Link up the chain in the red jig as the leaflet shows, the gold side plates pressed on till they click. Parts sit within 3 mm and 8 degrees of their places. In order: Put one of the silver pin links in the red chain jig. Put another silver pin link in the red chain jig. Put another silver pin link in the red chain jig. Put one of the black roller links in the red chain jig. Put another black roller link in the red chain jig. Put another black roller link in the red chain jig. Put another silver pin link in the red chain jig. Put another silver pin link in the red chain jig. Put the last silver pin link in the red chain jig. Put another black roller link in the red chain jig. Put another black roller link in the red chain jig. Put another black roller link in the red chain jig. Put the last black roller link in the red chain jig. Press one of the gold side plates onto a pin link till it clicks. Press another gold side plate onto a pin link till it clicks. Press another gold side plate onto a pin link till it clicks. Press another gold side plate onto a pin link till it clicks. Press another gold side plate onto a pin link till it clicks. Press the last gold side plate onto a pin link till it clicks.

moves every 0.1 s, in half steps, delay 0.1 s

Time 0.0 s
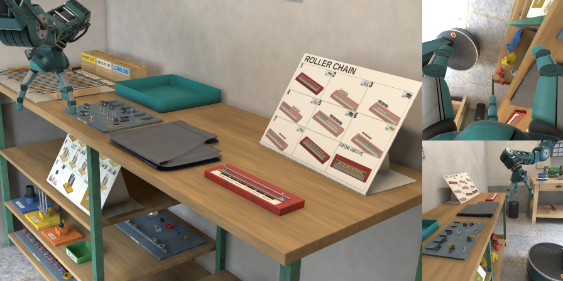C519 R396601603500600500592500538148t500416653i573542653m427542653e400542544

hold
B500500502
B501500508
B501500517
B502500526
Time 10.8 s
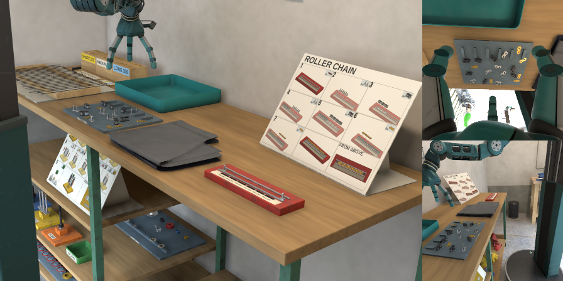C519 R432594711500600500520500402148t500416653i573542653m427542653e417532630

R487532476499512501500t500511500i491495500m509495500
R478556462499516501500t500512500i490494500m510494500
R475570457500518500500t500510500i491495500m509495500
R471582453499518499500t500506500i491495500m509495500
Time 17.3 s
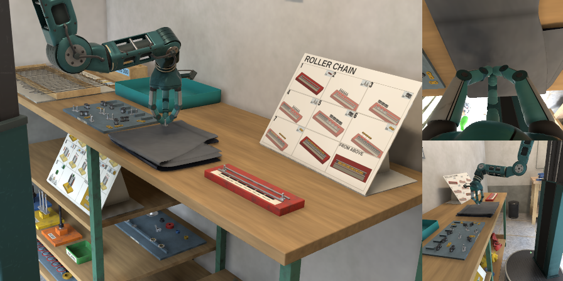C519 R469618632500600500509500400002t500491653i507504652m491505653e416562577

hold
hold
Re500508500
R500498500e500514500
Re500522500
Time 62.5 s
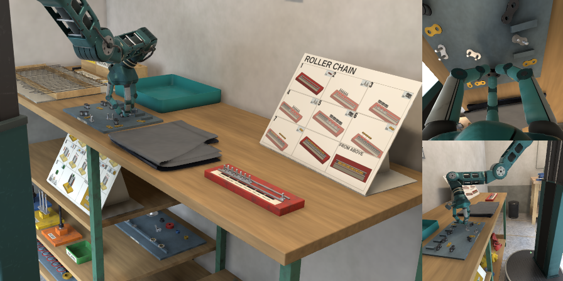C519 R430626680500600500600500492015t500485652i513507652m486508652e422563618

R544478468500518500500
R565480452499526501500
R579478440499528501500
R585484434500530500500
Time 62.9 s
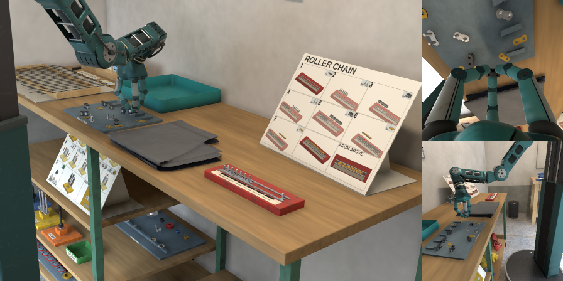C519 R440621672500600500598500479015t500485652i513507652m486508652e424566612

R583492433500530500500
R580498430500528500500
R580500430499528499500
R579500429499530499500
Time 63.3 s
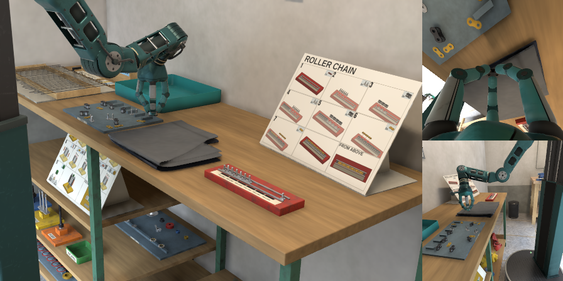C519 R458620658500600501591501459015t500485652i513507652m486508652e430570602

R576500429499530499500
R572500425500528500500
R569498422500528500500
R567496421499530499500i495499498
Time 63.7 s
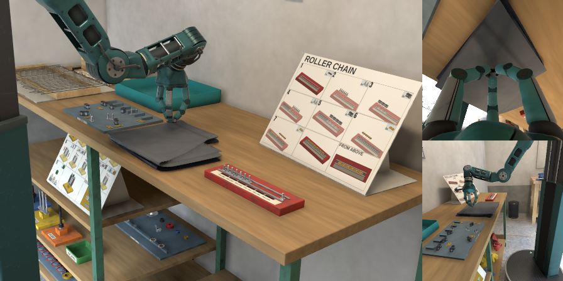C519 R474620642500600501580501441015t500485652i513507652m486508652e435572594

R565498421499530499500i495499498
R562498418499528499500i495499498
R559498415499528499500i495499498
R556498412500528500500i495499498m506496497
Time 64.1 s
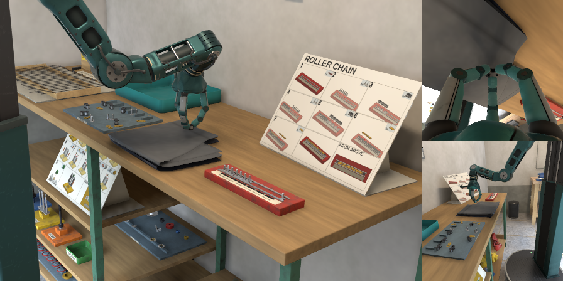C519 R487619625500600500566500425015t500485652i513507652m486508652e439572585

R553500410500530500500i495499498m506496497
R550500407499530499500i495499498m506496497
R547500407499528499500i495499498m506496497
R546500406499528499500i495499498m506496497
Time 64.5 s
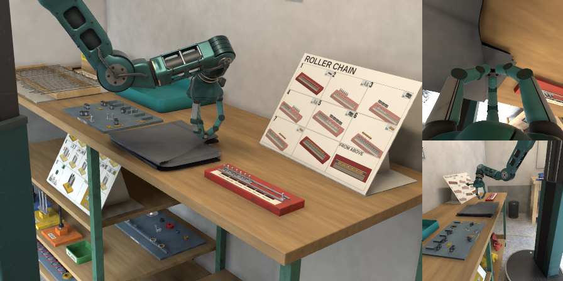C519 R498619606500600500549500413015t500485652i513507652m486508652e443572577

R544502404499528501500i496499498m506496497
R541502401499530501500i496499498m506496497
R540504403499528499500i496499498m506496497
R536506413499526499500i496499498m506496497
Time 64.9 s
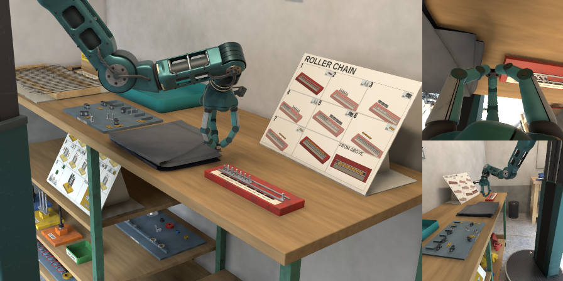C519 R507619586499600500529501404015t500486652i513507652m486508652e447570568

R528508427499522499500i496499498m506496497
R519506451499516499500i496499498m506496497
R511504471499508499500i496499498m506496497
R505502489500504500500i496499499m506496497
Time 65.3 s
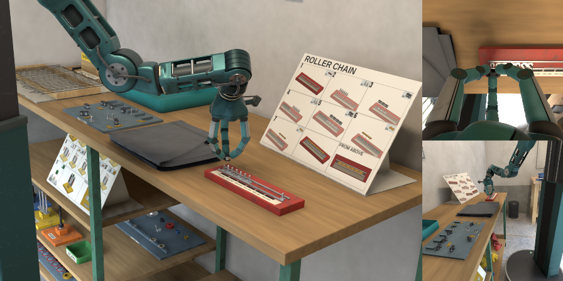C519 R513621572500600500516500401015t500486652i513508652m486508652e450568561

Ri496500499m506496497
Ri496500499m506496497
Ri495499498m506496497
Ri495499498m506496497
Ri495500498m506496497
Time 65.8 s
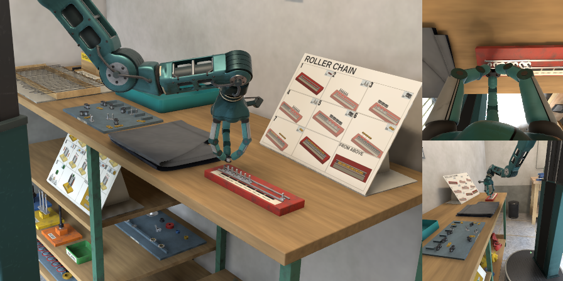C519 R513621571500600500514500401015t500486652i513508652m486508652e450568560

Ri496500498m506496497
Ri496500498m506496497
Ri496500499m506496497
Ri496500499m506496497
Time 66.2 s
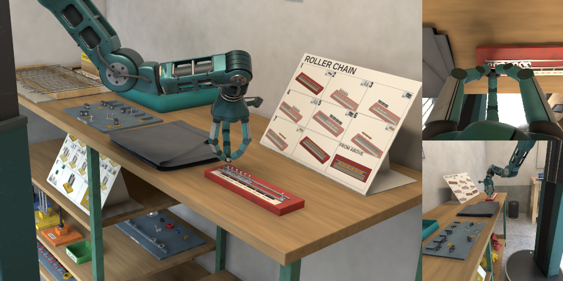C519 R513621571500600500514500401015t500486652i513508652m486508652e450568560

R500502500i496500499m506496497
R500506500t500502499i496500498m505496497
R499510501500498500500i496500498m505496497
R499510501i497500499m505497498
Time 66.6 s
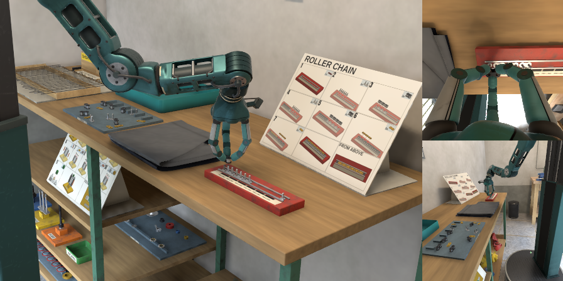C519 R513622571500600500515500401015t500485652i513508652m486508652e450568560

R500510500t500501499i497501499
R501506501i497501500m504497498
R503504503i497500499
R500502503i497500500m504497498
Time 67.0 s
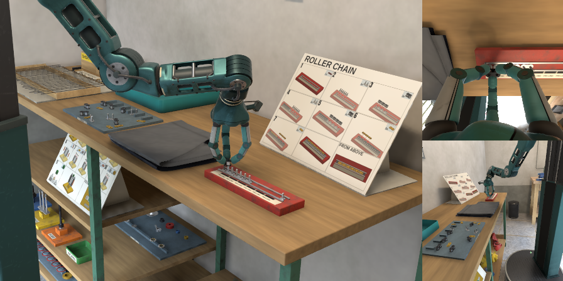C519 R513624572500600500515500401015t500485652i514508652m486508652e450568560

Ri497500499m504497498
R496500499i497500499m504497498
R496500496i497500499m504497498
R498502496i497500499m504497498
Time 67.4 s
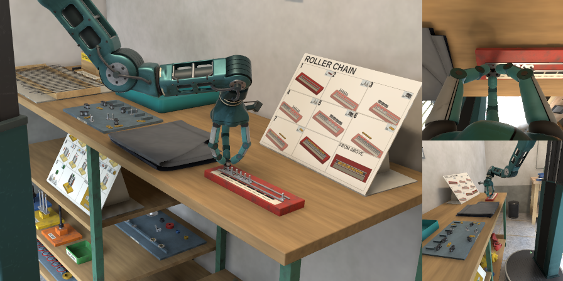C519 R513624572500600500515500401015t500485652i513508652m486508652e450568561

R503502497i497500499m504497498
R504502498t500501500i497500499m504497498
R506504500i497500499m504497498
R503504503i497500499m504497498
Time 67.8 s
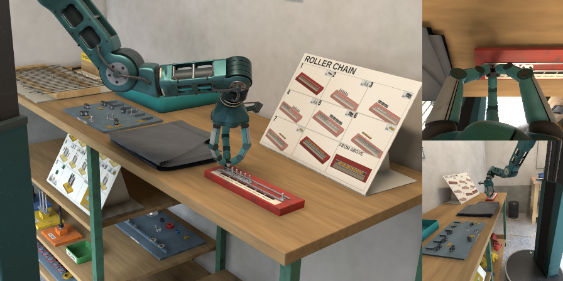C519 R513625571500600500515500401015t500485652i513508652m486508652e450568560

R500502506i497500499m504497498
R496500504i497500499m504497498
R496500502i497500499m504497498
R496502499i497500499m504497498
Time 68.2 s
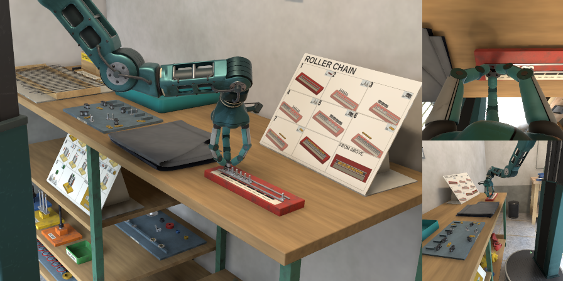C519 R513625572500600500515500401015t500485652i513508652m486508652e451568561

R497502497i497500499m504497498
R498502496i497500499m504497498
R501500496i497500499m504497498
R501500499i497500499m504497498
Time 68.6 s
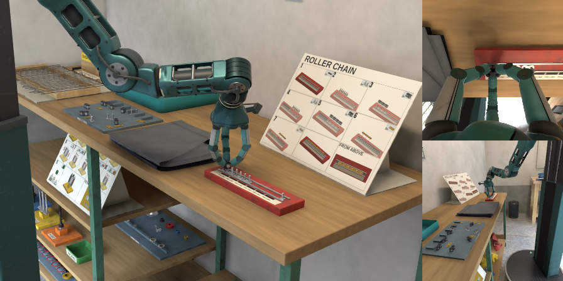C519 R513625571500600500515500401015t500485652i513508652m486508652e450568560

R500500503i497500499m504497498
Ri497500499m504497498
Ri497500499m504497498
Ri497500499m504497498
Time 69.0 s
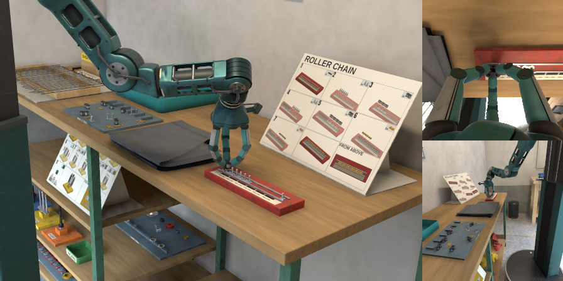C519 R513625572500600500515500401015t500485652i513508652m486508652e450568560

Ri497500499m504497498
Ri497500499m504497498
Ri497500499m504497498
Ri497500499m504497498
Ri497500499m504497498
R500502500i497500499m504497498
R500506500i497500499m503497498
R499510499500498500500i497500499m503497498
R499512499i497500499m504497498
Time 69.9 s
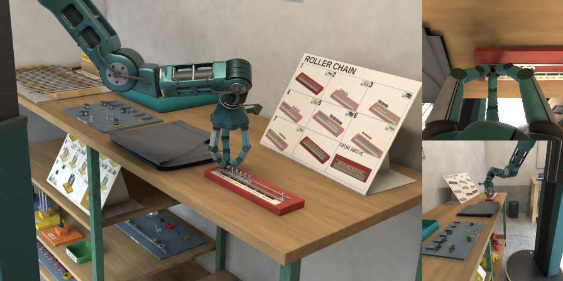C519 R513626572500600500515500401016t500485652i513508652m485508652e450568560

R499510499i497500499m504497498
Rt500502499i497500499m504497498
R500502500i497500499m503497498
R501502501i497500499m503497498
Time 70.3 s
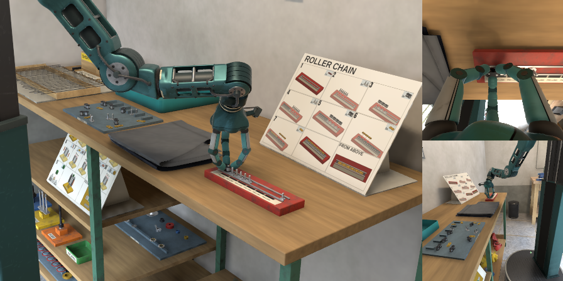C519 R513628571500600500516500401015t500485652i513508652m486508652e450568560

R504502504i497500499m503497499
Ri497500499m503497499
Ri497500499m503497499
R500500500i497501499m504496498
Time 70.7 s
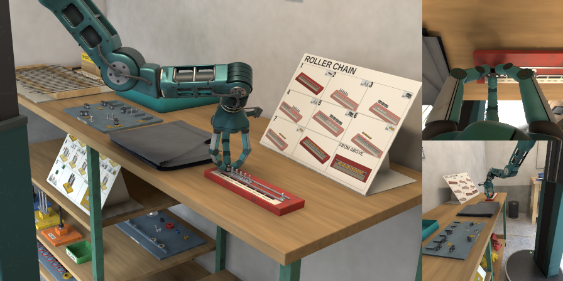C519 R514628572500600500516500401015t500485652i513508652m485509652e451567561

R497500497i498501499m504496498
Ri497501499m504496498
Rt500501500i498500499m503497498
Rt500501500i499500500m501499500
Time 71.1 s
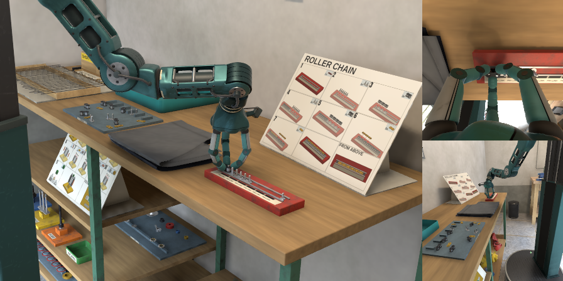C519 R513628571500600500516500401015t500485652i513508652m485509653e451568560

Rt500499500i501500500m499500500
Rt500499500i501501500m498501500
Rt500498500i502501500m498501500
Rt500497500i502501500m497501500
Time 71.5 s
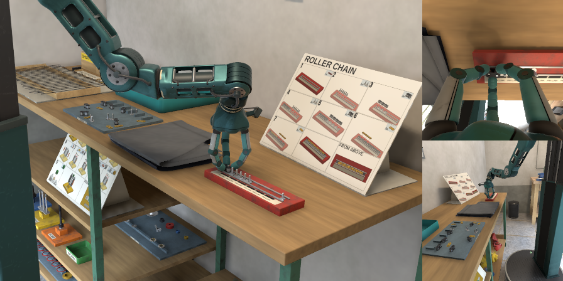C519 R513628571500600500516500401018t500484652i514508652m484509653e451568560

Rt500496500i503502500
Ri503502500
hold
Rt500499500
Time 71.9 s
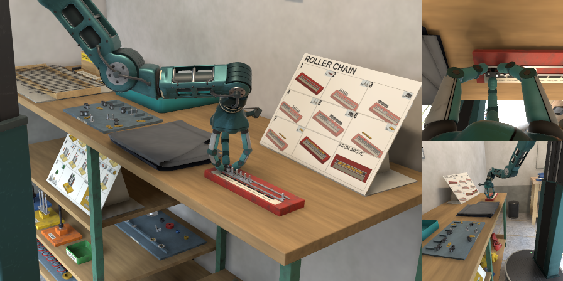C519 R513628571500600500516500401025t500480652i517510652m482511653e451568560

R499498501t500499500
R499486501
R500470500
R500458500
R500454500
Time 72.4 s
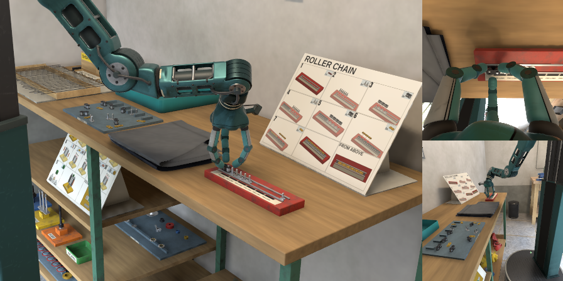C519 R513625572500600500516500401026t500479652i518510652m482511653e450568560

R500470500
hold
hold
hold
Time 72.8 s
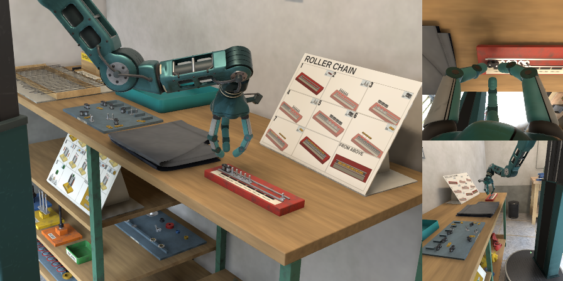C519 R513619571500600500516500401026t500479652i518510652m482511653e451568560

hold
R482494522
R462490546
R442492569
R431496581
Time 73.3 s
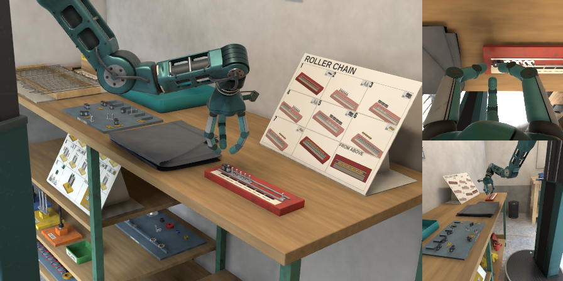C519 R510618576500600500516500401026t500479652i518510652m482511653e447570562

R424498588
R424498588500498500500
R426500587
R426502587
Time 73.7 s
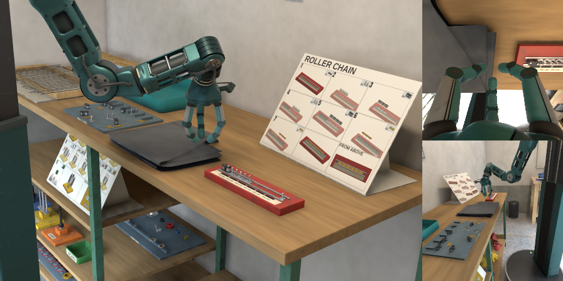C519 R495617593500600500517500401026t500479652i518510652m482511653e434577569

R426502587
R427500588
R427500588
R429502587
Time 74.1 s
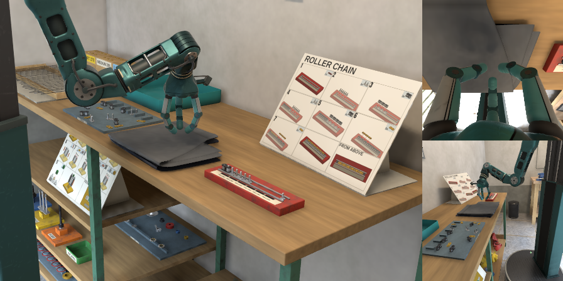C519 R479617612500600499517499401026t500479652i518510652m482511653e423581574

R426504587
R426504587
R426502587
R427502588
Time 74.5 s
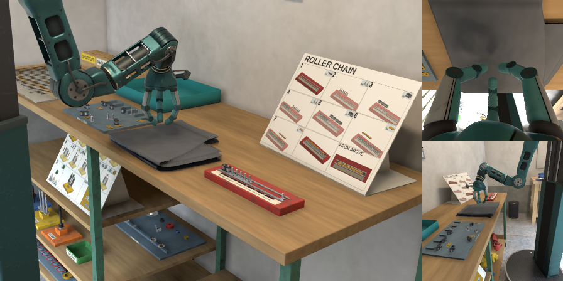C519 R463618630500600499517499401026t500479652i518510652m482511653e416582577

R427504588
R427504588
R426502587
R426502587
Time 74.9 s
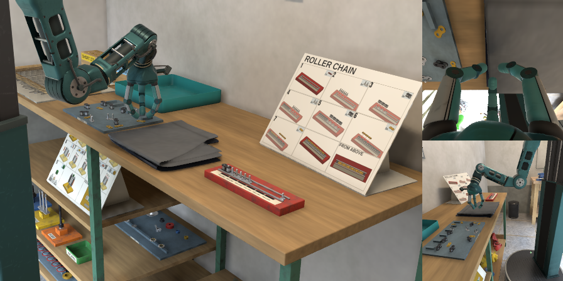C519 R448619648500600499517499401026t500479652i518510652m482511653e412582582

R426504587501498501500
R427504588
R427506588
R426506587
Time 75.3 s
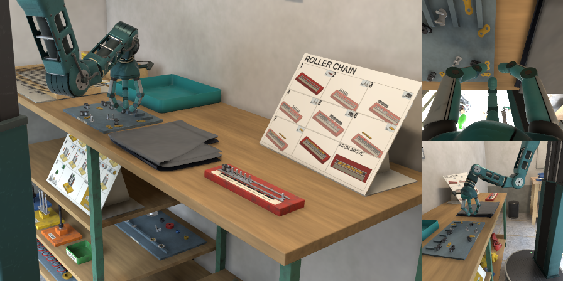C519 R432619667500600499518499402026t500479652i518510652m482511653e411580592

R426506587
R426506587
R427506588
R427506588
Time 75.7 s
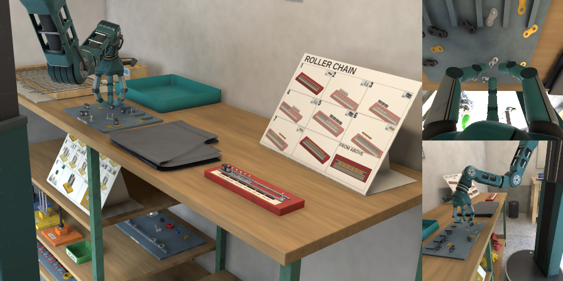C519 R417621685500600499518499402026t500479652i518510652m482511653e407575605

R427506588
R428508584
R437510575
R448510564
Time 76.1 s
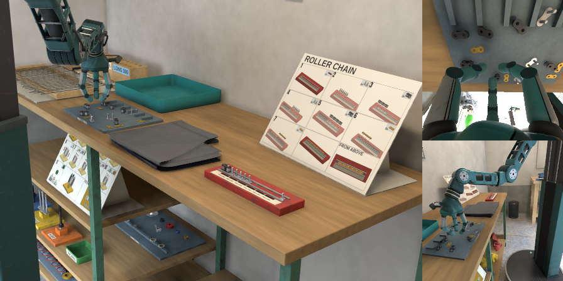C519 R401622703500600499518499402026t500479652i518510652m482511653e402565620

R464508543
R481506526
R493504510
hold
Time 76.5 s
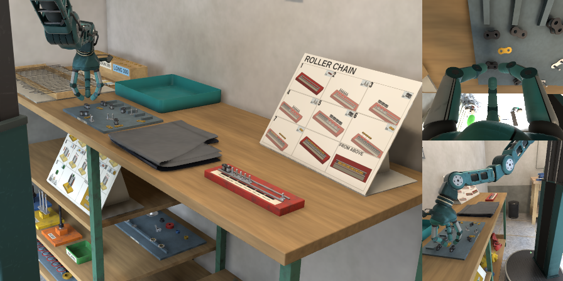C519 R393624713500600499518499402026t500479652i518510652m482511653e398554631

hold
hold
hold
hold
hold
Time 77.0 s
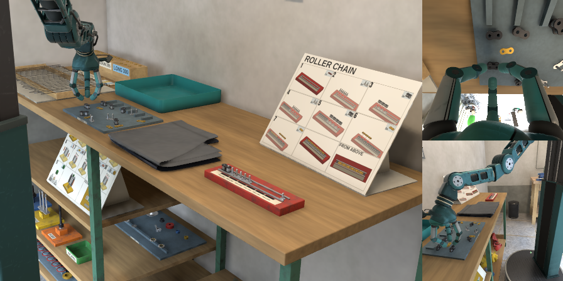C519 R392624713500600500518500402026t500479652i518510652m482511653e398554631

R503516500500498500500
R503530500
R501532499
R500524500
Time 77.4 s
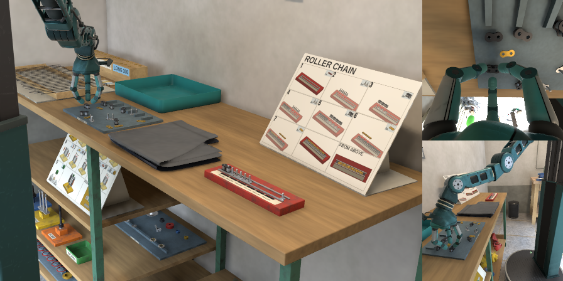C519 R393628713500600500519500402026t500479652i518510652m482511653e398553633

R499514501
R500506500
hold
hold
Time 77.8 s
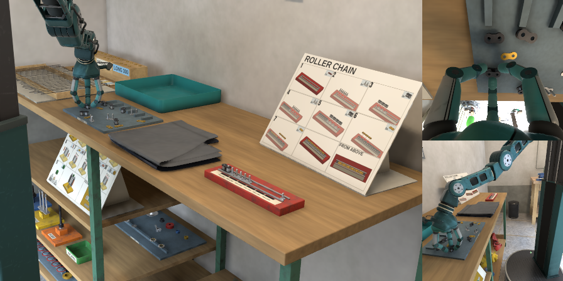C519 R393631713500600500519500402026t500479652i518510652m482511653e398550634

hold
Rt500505500i496498500m505497500
hold
Ri496498500
R500500500t500505500i496498500m505497499
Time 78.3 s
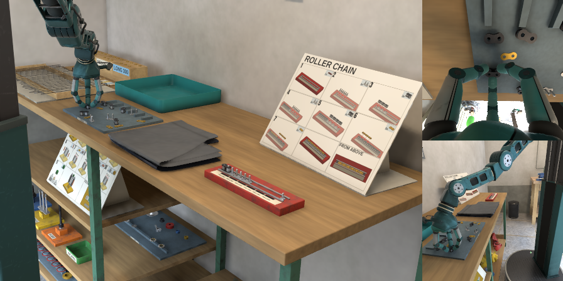C519 R393631713500600500519500402018t500483652i515509652m485509653e398550634

Rt500500501i496497500m501499499
Rt500502499i497498498m505497498
Rt500502498m505497497
hold
hold
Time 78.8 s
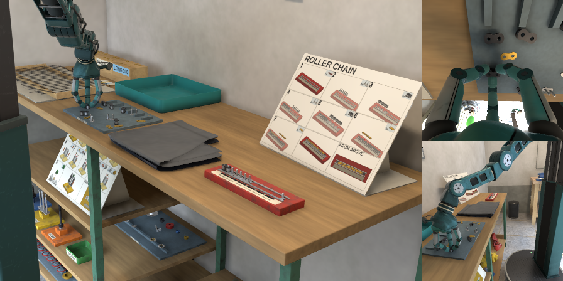C519 R393631713500600500519500402016t500484652i514508652m486508653e398550634

hold
R500490500i497498499
R500480500
R501470499
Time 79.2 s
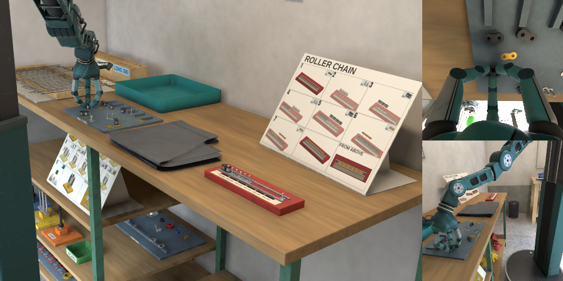C519 R393630714500600500519500402016t500485652i514508652m486508653e398551634

R504464493
R519470477
R537482455
R555488434t500503499i496498498m506496497
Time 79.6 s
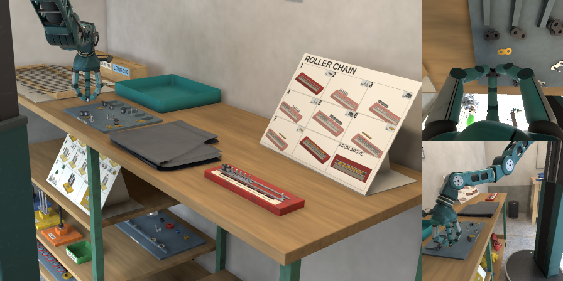C519 R394624712500600500519500402016t500485652i514508652m486508653e399557629

R567490421
R573492415i495498498
R573494415
R573496415499498499500
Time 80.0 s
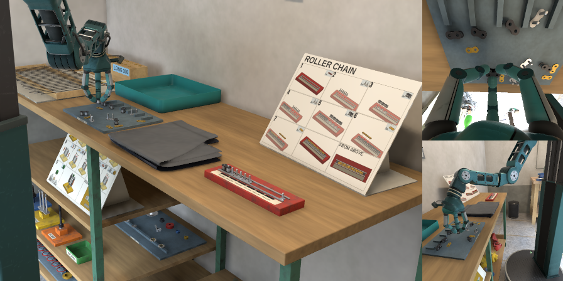C519 R407622696500600501519501402015t500485652i513508652m486508653e404570613

R573496415i496498498
R573496415
R574496413
R574498413
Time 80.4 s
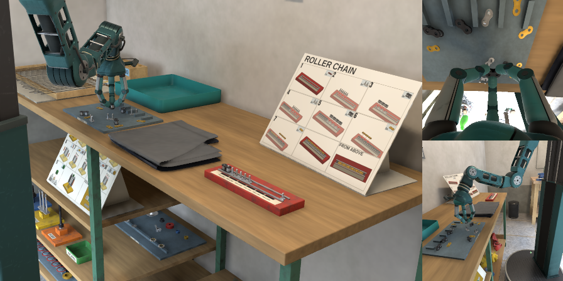C519 R422621679500600501520501402015t500485652i513508652m486508653e409578599

R573498415
R572498416
R573498415
R573498415
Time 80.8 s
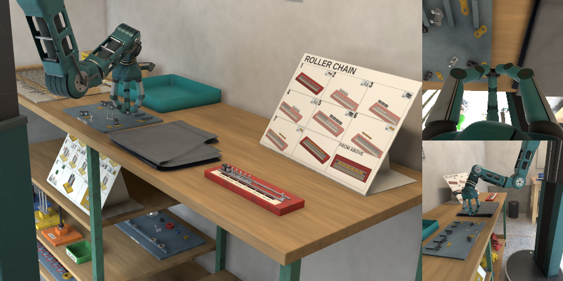C519 R438620660500600501520501402015t500485652i513508652m486508653e411581587

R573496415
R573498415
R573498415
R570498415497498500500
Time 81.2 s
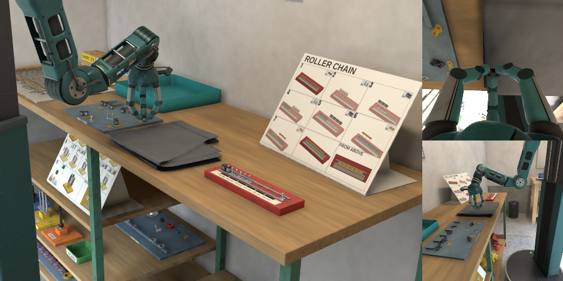C519 R453619643500600501520501402015t500485652i513508652m486508653e413583580

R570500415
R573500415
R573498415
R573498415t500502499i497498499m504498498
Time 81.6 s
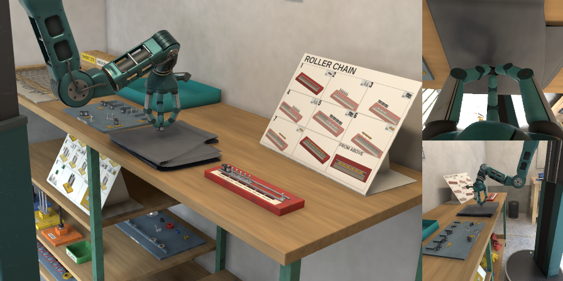C519 R468619625500600500520500402010t500486651i511507651m489506651e417582576

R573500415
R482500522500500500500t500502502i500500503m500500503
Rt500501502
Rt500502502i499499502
